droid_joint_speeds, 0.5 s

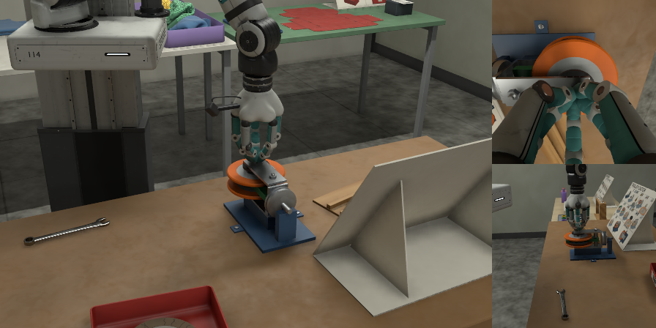R joints -58 39 107 0 34 -90, 332 438 132, 0 0 -100, -85 53 0, 1, tips 0 -8 144, 11 -4 146, 5 8 145, -5 6 145, -8 -3 145. Torso joints 861. Camera 1439 381 664, -89 3 -45, 3 100 1

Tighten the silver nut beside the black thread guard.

[0.00, 0.00, 0.00, 0.00, 0.00, 1.89, 1.00, 0.000, 0.000, 0.000, 0.000, -0.001, 0.000, 0.000, 0.000, 0.000, 0.000, 0.000, 0.000, 0.002, 0.000, -0.002, 0.000]
